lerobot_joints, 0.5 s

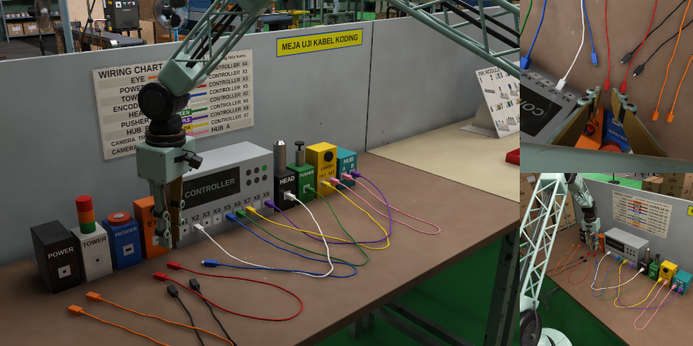R joints 56 56 80 -1 41 8, 547 -782 942, 2 -5 -100, 90 44 0, 27. Torso joints 230. Base. Camera 1041 232 1540, -56 -74 -37, -79 61 -2
{"j1.pos": 56.4, "j2.pos": 55.6, "j3.pos": 80.5, "j4.pos": -0.6, "j5.pos": 41.0, "j6.pos": 8.3, "grip.pos": 15, "t1.pos": 230.0, "forward.pos": 0.0, "left.pos": 0.0, "turn_left.pos": 0.0}

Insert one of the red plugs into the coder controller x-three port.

{"j1.pos": 56.3, "j2.pos": 57.0, "j3.pos": 82.8, "j4.pos": -0.6, "j5.pos": 37.3, "j6.pos": 8.4, "grip.pos": 15, "t1.pos": 230.0, "forward.pos": 0.0, "left.pos": 0.0, "turn_left.pos": 0.0}
